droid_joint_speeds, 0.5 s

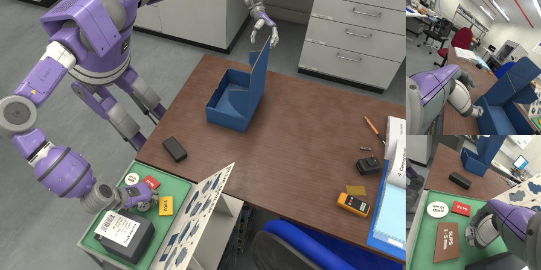R joints 47 90 -61 88 -36 44 82, 337 -440 765, -5 3 -100, 52 85 0, 28, tips 16 27 123, 21 67 125, 4 73 125, -13 68 122. L joints -35 114 3 89 52 53 103, 460 324 892, 3 -91 -41, -100 -4 1, 52, tips 15 -14 124, 21 -81 126, 4 -80 125, -12 -81 122. Torso joints 410. Base. Camera 768 -765 1771, -29 52 -80, 90 44 -4

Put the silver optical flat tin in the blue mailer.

[0.00, 0.03, 0.01, 0.04, 0.00, -0.01, 0.02, 0.65, 0.000, -0.010, 0.001, 0.000, 0.007, 0.000, 0.000, 0.000, 0.000, 0.000, 0.009, 0.000, 0.00, 0.00, 0.00, 0.00, 0.00, 0.00, 0.00, 0.46, 0.000, 0.000, 0.000, 0.000, 0.000, 0.000, 0.000, 0.000, 0.000, 0.000, 0.000, 0.000, 0.000, 0.000, 0.000, 0.000]
